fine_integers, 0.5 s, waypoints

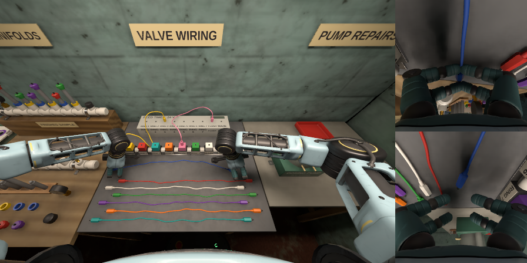R 395 -189 39, -1 -43 -90, 100 -1 0, 30, tips 19 -24 111, 19 23 110, -19 23 110, -19 -23 110. L 405 388 0, -13 41 -90, -96 -28 0, 0, tips 19 6 105, 19 -8 106, -19 -4 108, -19 5 109. Base. Head 0 49. Camera 131 0 590, 66 0 -75, 0 -100 0
39523,-18858,3872,19922,19663,-4451,2995,1856,-2362,11070,1857,2253,11014,-1857,2285,10986,-1857,-2289,11003,40510,38821,10,-22668,16975,5180,0,1859,614,10526,1857,-792,10581,-1857,-405,10813,-1857,453,10940,0,0,0,-12,8496

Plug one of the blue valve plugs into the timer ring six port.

40036,-15503,5836,21915,21082,-1031,3854,1856,-2748,11215,1857,2735,11182,-1857,2766,11154,-1857,-2770,11171,40579,38299,5545,-22630,16969,5246,0,1858,-339,9809,1857,915,9122,-1857,1495,8863,-1857,-1596,8790,-5,30,3,-19,8498
